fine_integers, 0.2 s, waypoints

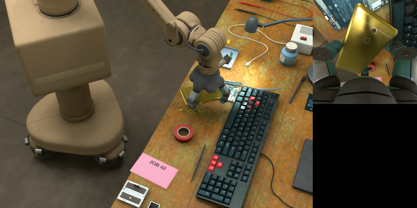R 379 -601 80, 0 0 -100, -10 -100 0, 98, tips 0 -63 120, 50 29 120, -49 28 120. Camera -65 -1401 1080, 21 62 -75, 94 -35 -2
37896,-60100,8048,31350,-1502,-67,9769,0,-6318,11962,5036,2908,11979,-4884,2820,11999

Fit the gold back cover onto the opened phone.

39396,-58647,7896,31206,-3704,1,8275,0,-5427,11956,4837,2258,11979,-4700,2158,11986
